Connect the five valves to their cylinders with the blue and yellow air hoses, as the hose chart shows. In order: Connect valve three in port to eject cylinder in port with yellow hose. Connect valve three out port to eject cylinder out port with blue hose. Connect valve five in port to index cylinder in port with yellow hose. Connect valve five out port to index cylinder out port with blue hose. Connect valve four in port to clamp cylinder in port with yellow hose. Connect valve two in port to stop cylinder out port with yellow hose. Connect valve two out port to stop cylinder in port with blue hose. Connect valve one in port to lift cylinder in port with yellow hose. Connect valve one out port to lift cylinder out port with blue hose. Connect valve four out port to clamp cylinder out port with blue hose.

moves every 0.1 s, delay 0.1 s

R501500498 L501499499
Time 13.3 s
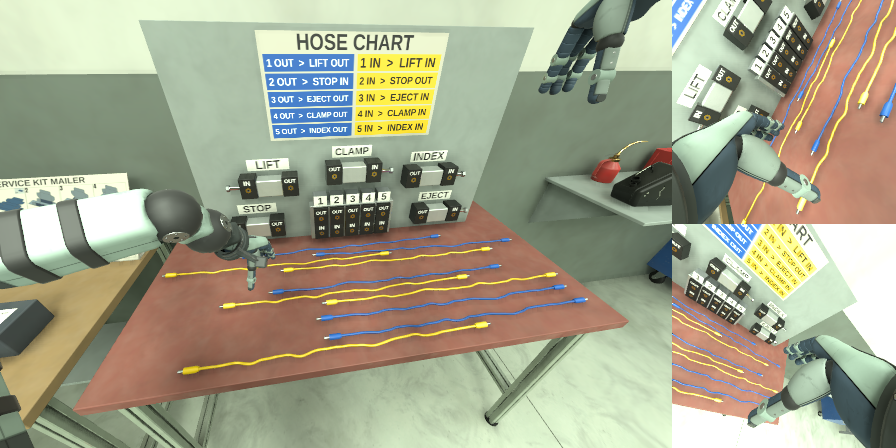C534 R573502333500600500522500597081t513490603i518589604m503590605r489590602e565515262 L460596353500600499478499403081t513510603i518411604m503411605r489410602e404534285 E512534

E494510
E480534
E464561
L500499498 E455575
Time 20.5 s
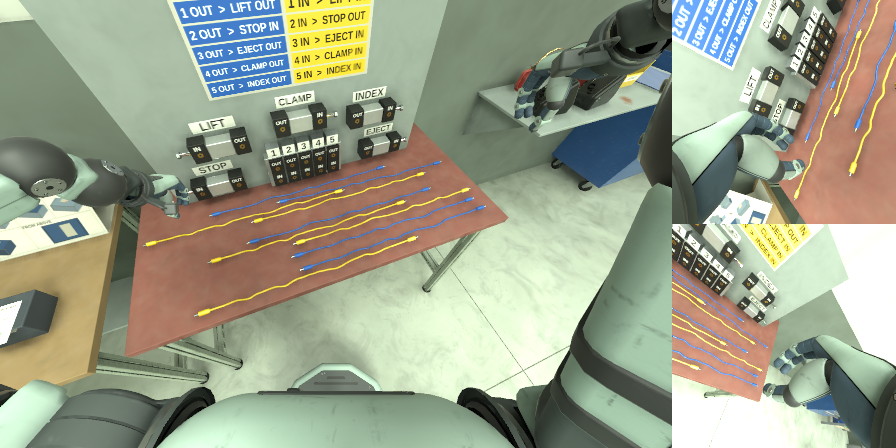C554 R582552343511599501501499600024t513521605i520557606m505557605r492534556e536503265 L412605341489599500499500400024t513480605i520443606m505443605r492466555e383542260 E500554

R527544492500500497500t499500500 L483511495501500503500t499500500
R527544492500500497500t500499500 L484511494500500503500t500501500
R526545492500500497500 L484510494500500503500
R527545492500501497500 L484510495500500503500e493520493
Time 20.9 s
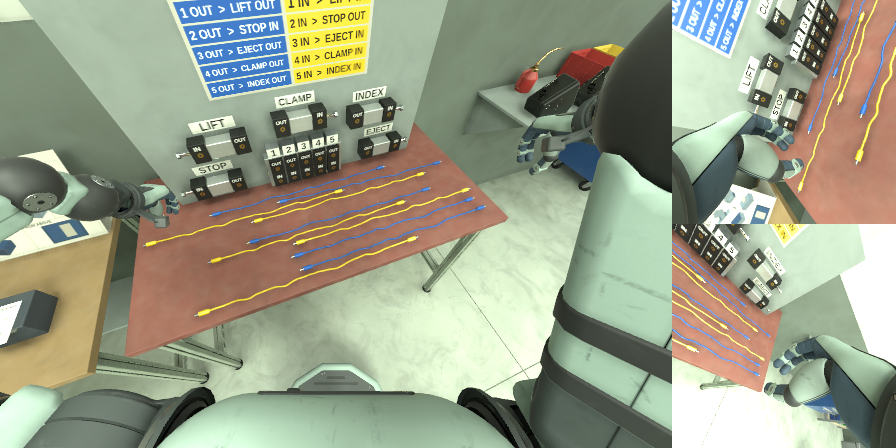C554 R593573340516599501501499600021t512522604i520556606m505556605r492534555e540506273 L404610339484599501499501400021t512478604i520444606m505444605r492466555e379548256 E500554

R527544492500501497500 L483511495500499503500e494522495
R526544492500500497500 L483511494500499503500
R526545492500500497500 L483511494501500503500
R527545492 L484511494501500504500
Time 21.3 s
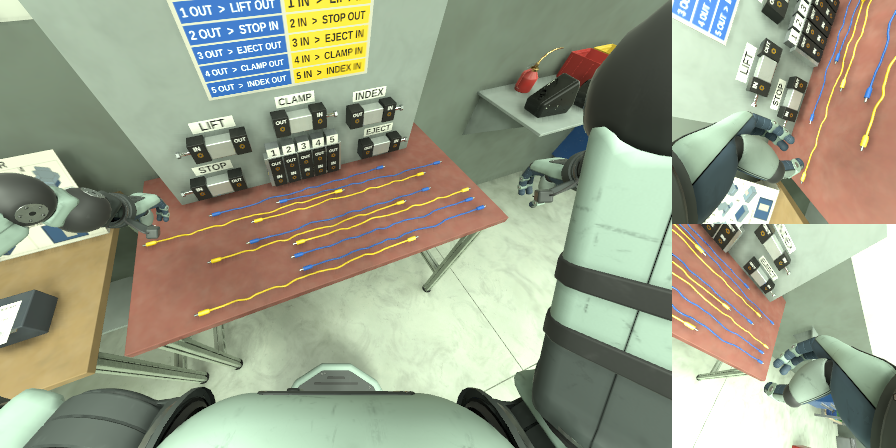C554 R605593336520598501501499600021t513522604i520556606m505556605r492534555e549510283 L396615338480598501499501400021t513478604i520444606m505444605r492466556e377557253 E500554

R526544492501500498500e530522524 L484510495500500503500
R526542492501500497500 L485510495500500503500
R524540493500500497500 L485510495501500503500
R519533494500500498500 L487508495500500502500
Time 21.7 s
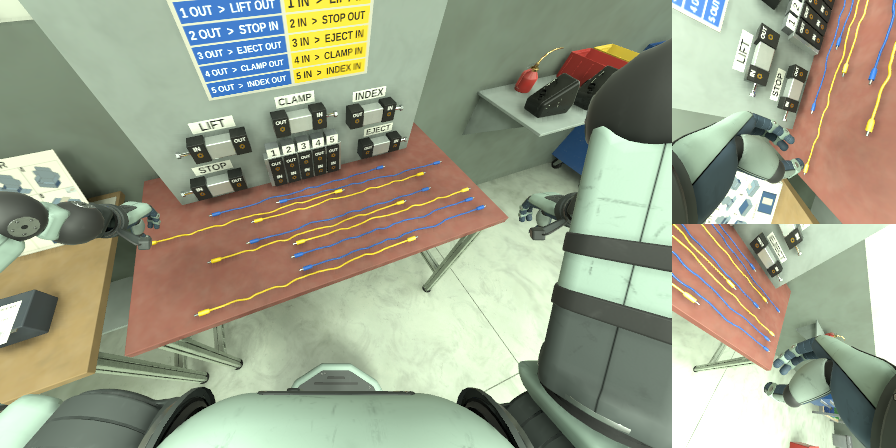C554 R616612333524597501501498600021t513522604i520556606m505556605r492534555e562519292 L388621336476597502499501400021t513478604i520444606m505444605r492466555e375566249 E500554

R515525495 L490506496500500502500
R509514496501500499500 L495503497
R503505498
L500499498
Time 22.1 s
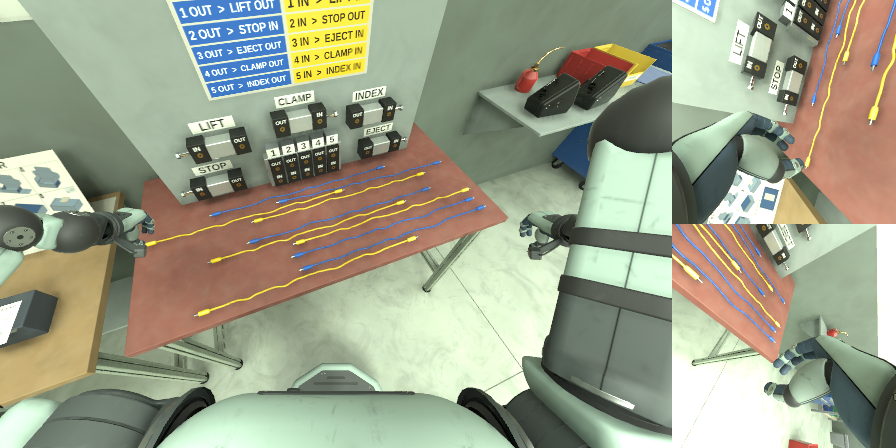C554 R623624332526596502501498600021t513522604i520556606m505556605r492534555e571527296 L383624335473596502499502400021t513478604i520444606m505444605r492466555e374571246 E500554

R500499499
L500499499
hold
hold
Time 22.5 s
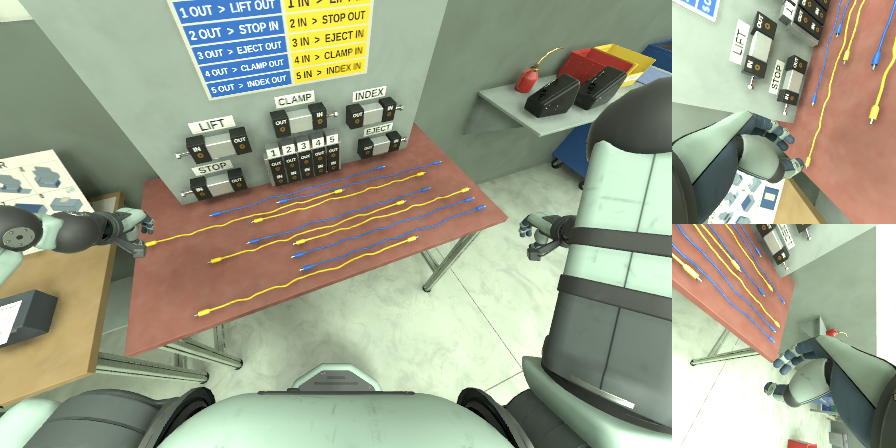C554 R623624332526596502501498600021t513522604i520556606m505556605r492534555e571527297 L383624335473596502499502400021t513478604i520444606m505444605r492466555e374571246 E500554

R502499498
hold
R501500498
hold
hold
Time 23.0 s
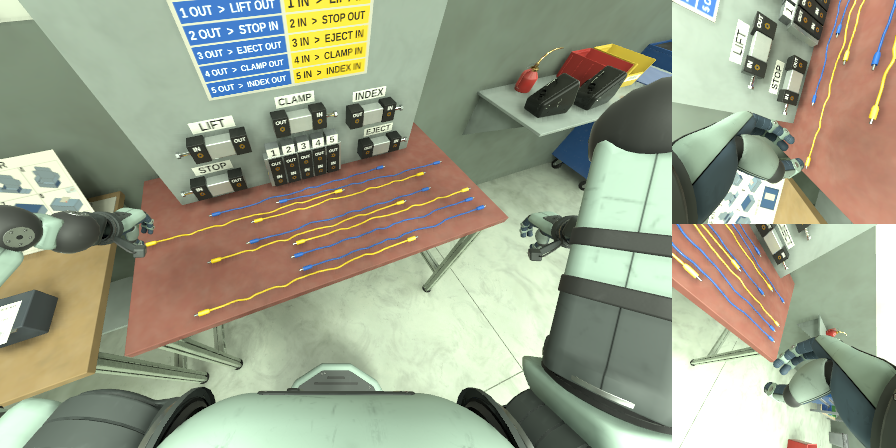C554 R623624331526596502501498600021t513522604i520556606m505556605r492534555e572527296 L383624335473596502499502400021t513478604i520444606m505444605r492466555e374571246 E500554

B501499501
B506496505
B514492511
B524487518
B532482525
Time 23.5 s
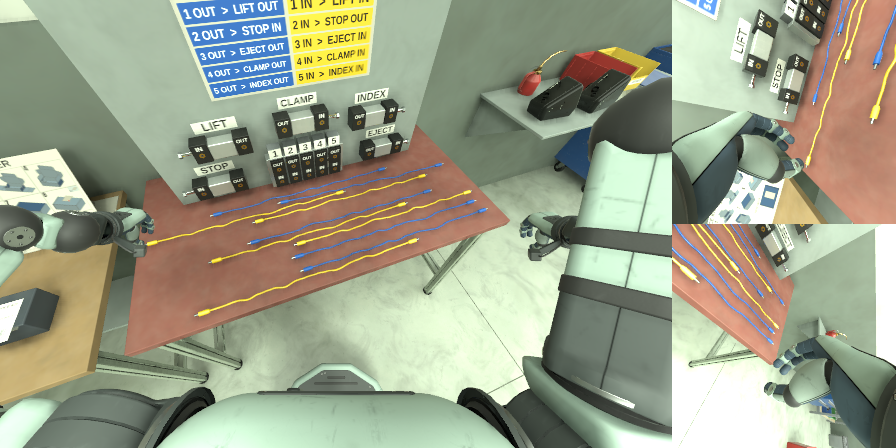C554 R623624332526596502501498600021t513522604i520556606m505556605r492534555e572527298 L383624336473596502499502400021t513478604i520444606m505444605r492466555e375571248 E500554

R502502503499500500500 B539478530
B545475535
B550473539
B552472541
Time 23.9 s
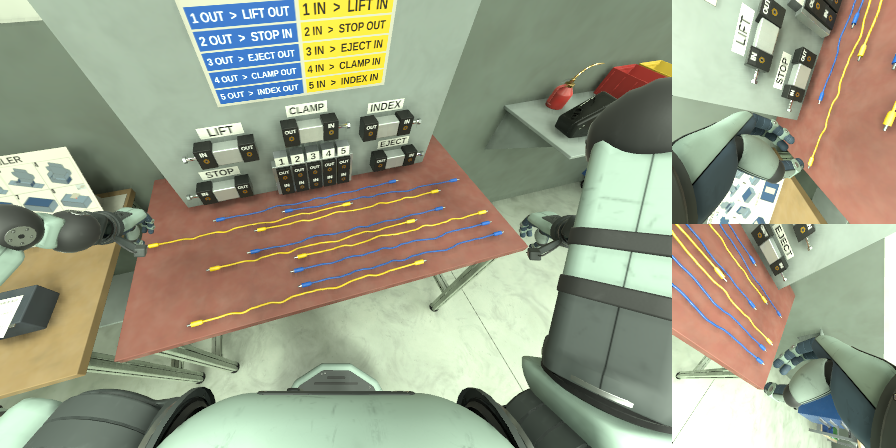C554 R623624332527596501501498600021t513522604i520556606m505556605r492533555e571527297 L383624335473596502499502400021t513478604i520444606m505444605r492466555e374571247 E500554

B553471541
B553471541
B551472540
B547474537
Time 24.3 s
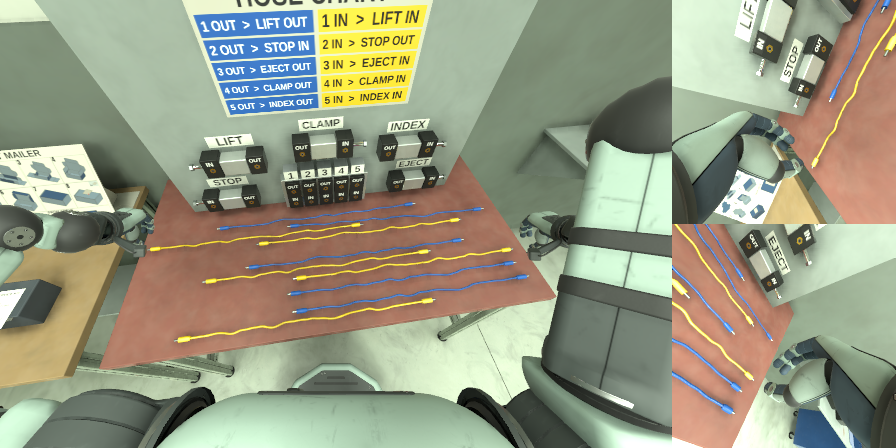C554 R623624331527596501501498600021t513522604i520556606m505556605r492534555e571527297 L383624335473596502499502400021t513478604i520444606m505444605r492466555e374571246 E500554

R500499498 B542477532
B535481527
B527485521
B519489515
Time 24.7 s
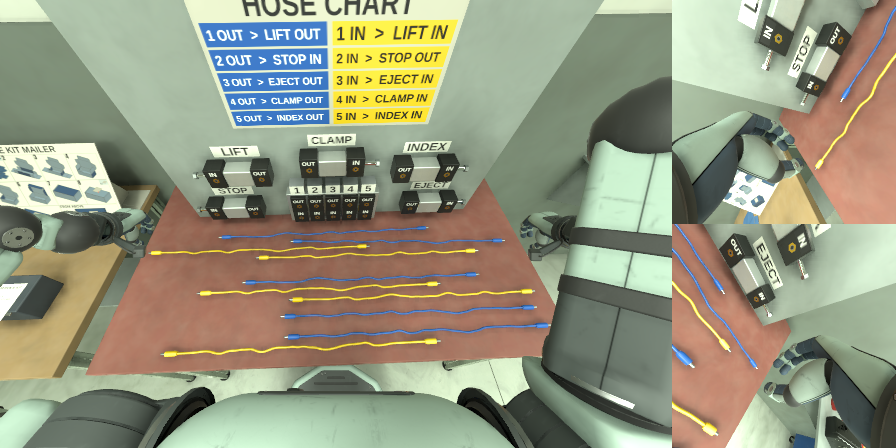C555 R623624331526596501501499600021t513522604i520556606m505556605r492534555e570527295 L383624334473596502499501400021t513478604i520444606m505444605r492466555e374572245 E500554

B510494508
hold
hold
hold
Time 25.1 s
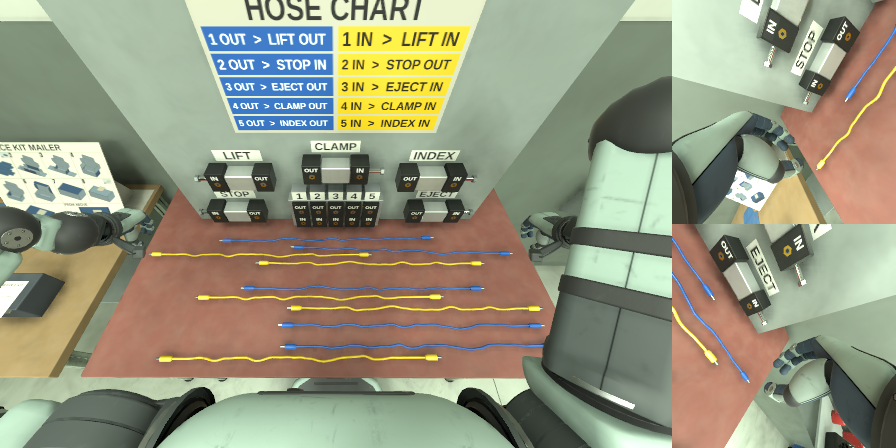C554 R623624331526596501501498600021t513522604i520556606m505556605r492534555e571527296 L383623334473596502499502400021t513478604i520444606m505444605r492466555e374572245 E500554

hold
hold
hold
hold
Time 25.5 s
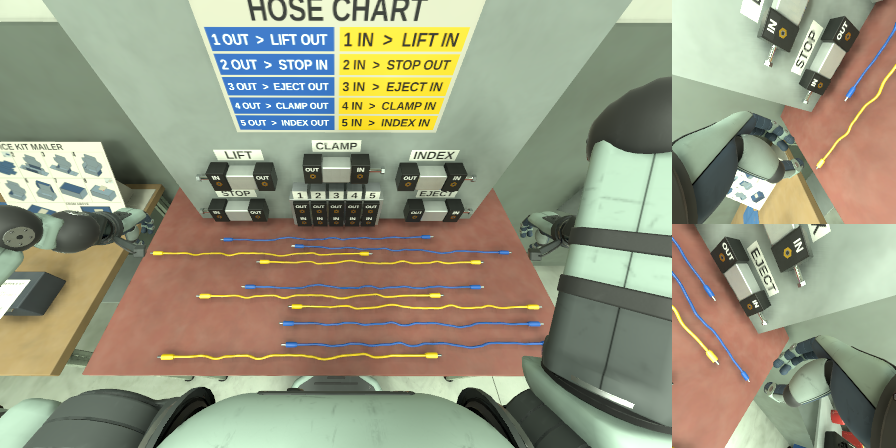C554 R623624332527596501501498600021t513522604i520556606m505556605r492533555e571527297 L383624335473596502499502400021t513478604i520444606m505444605r492466555e375571246 E500554

hold
hold
hold
R490503501 L499501500
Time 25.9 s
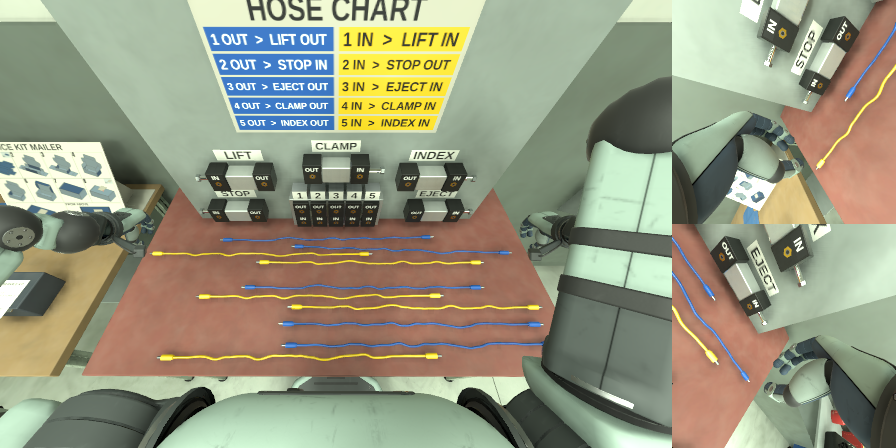C554 R623624331527596501501498600021t513522604i520556606m505556605r492533555e571527297 L383624335473596502499502400021t513478604i520444606m505444605r492466555e374571246 E500554

R478508504500500501500 L497503501
R466510506500500502500 L495505502500500499500
R458512506500500502500 L493506502
R454514507500500502500 L492507503500500499500
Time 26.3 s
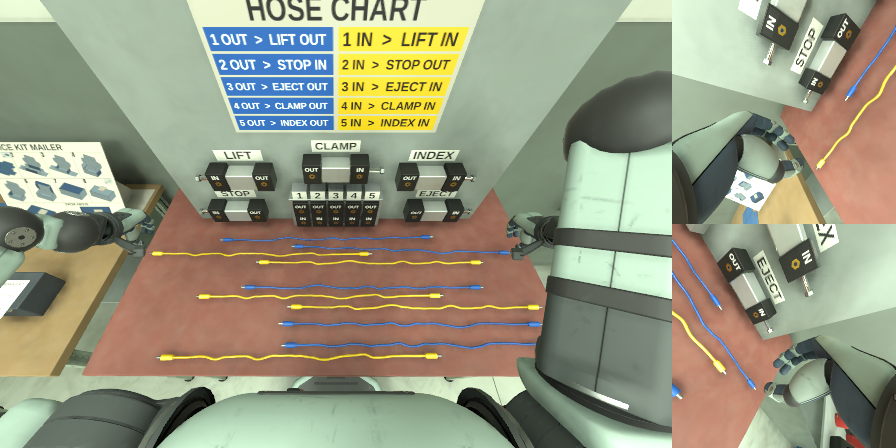C554 R611628334525597501502498600021t513522604i520556606m505556605r492534555e561528299 L381625336474597502499501400021t513478604i520444606m505444605r492466555e374571246 E500554

R453515507500500502500 L492508503500500498500
R452515507500500503500 L492508504
R453515507500500503500e470504500 L492509504500501498500
R453516507500500503500e483498496 L490509505501501497500
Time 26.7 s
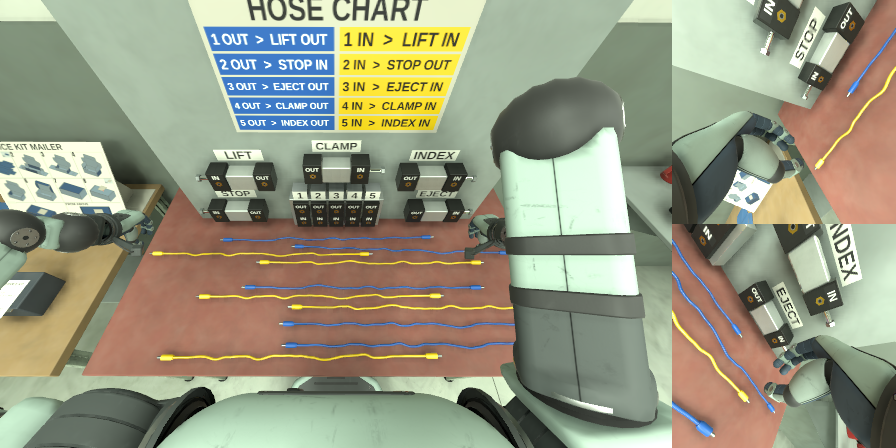C554 R593633337522598501502499600021t513522604i520556606m505556605r492534555e549530301 L378629338476597501499501400021t513478604i520444606m505444605r492466555e375570247 E500554

R453515508500500503500e493496496 L489511505501500497500
R453514508500500503500e497498498 L488512506500500497500
R453514508500500504500e499501501 L486514508500500497500
R453515508501500504500e499507504 L484517510500500496500
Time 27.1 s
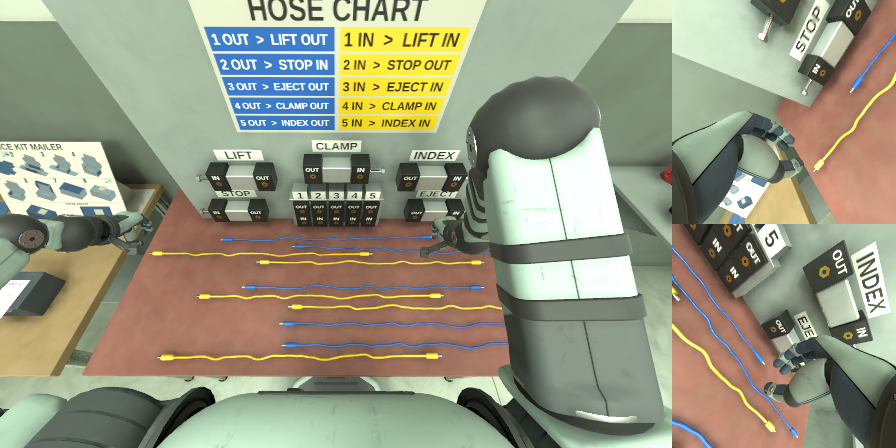C554 R571641341517598501502499600021t513522604i520556606m505556605r492534555e545529299 L373635341481598502498501400021t513478604i520444606m505444605r492466555e375567250 E500554

R453515508501500503500e496510505 L482519510500500496500
R453515508500499503500e492513506 L480521511501500496500
R452514508500499503500e492516508 L478522511501500496500
R453516507500500502500e494520510 L479523511501500497500
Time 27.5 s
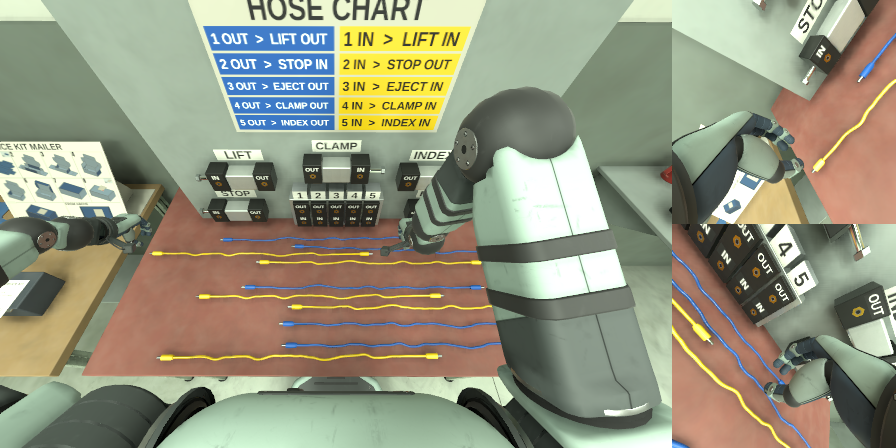C554 R547648346512599501501499600021t513522604i520556606m505556605r492534555e542534302 L363645347487599502498501400021t513478604i520444606m505444605r492466555e379561263 E500554

R455518507500500502500e493524510 L481525511501500497500
R463523506500500502500e496530512 L484528510
R473526504500500502500e496532511 L488529507500500499500
R486525501e495528508 L495526502500501499500
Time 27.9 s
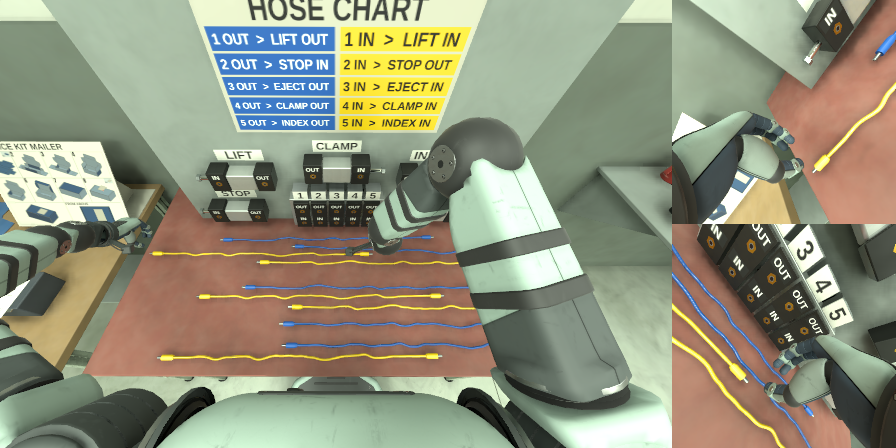C554 R530656349509600501502499600021t513522604i520556606m505556605r492534555e541543306 L356655351491600502498502400021t513478604i520444606m505444605r492466555e383567272 E500554

R496520499 L500520499
R501510498 L502510497
hold
L501498498
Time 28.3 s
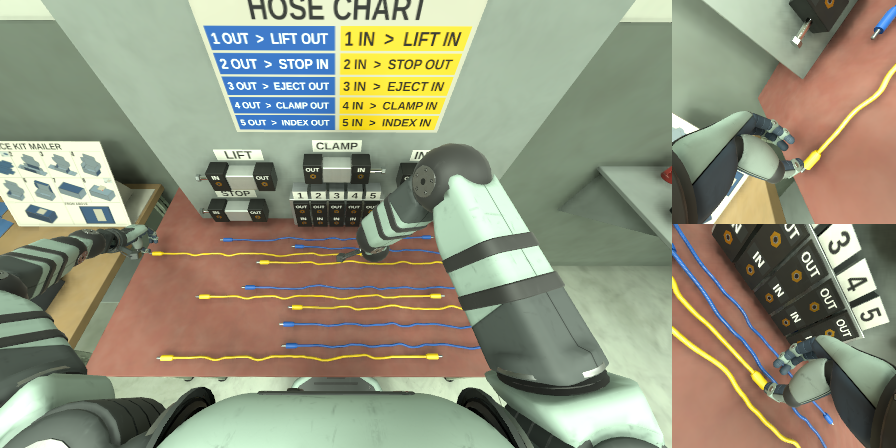C554 R526664349508600501502499600021t513522604i520556606m505556605r492534555e539551308 L354665352492600501497501400021t513478604i520444606m505444605r492466555e385574277 E500554

R501500499
R502501500t500501500i500499500m500499500 L501500499
R509503499t500503500i500497500 L502507498500499500500
R517506497t501508499i500495499m500496499r500500499 L502515496
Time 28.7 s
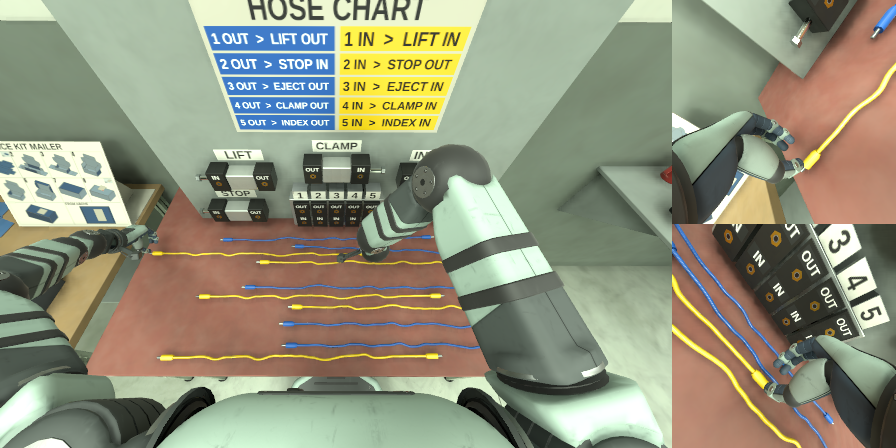C554 R527665350508600501501499600020t513523604i520555606m505556605r492534555e540552308 L354665352492600502498501400021t513478604i520444606m505444605r492466555e386576278 E500554

R521508496t500501500i500499500m500499500r500500501 L503518496
R521509497i500502500 L503518497
R519512497 L502516498501499500500
R516514497 L501513499
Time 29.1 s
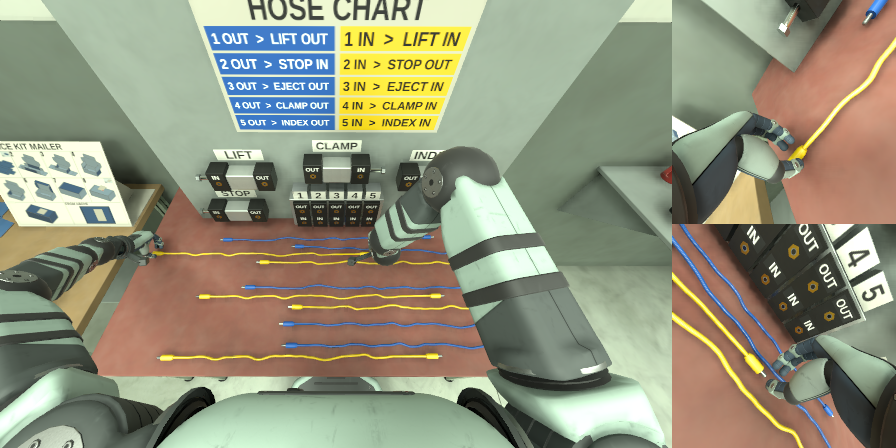C554 R534668349508600501501499600016t513526604i520553605m505554605r492533556e544554309 L355673351492600501498501400021t513478604i520444606m505444605r492466555e387581279 E500554

R509514498 L501506499
R503513499 L501505497t500498500
R500508500
hold
